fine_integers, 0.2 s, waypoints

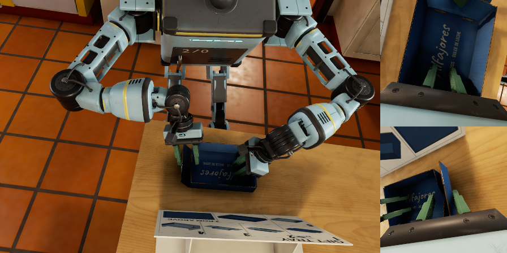R 499 -92 50, 46 18 -87, -9 -96 -25, 44. L 516 67 17, -4 -43 -90, -99 10 0, 31. Base. Camera 982 -192 942, -56 11 -82, 6 99 9
49916,-9187,5045,-28283,2218,-6664,4392,51560,6694,1663,18627,-20669,4225,3059,0,0,0

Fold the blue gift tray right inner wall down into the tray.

50086,-8699,5307,-27577,2228,-5299,4794,51550,6690,467,18680,-20678,4113,3055,-11,11,0
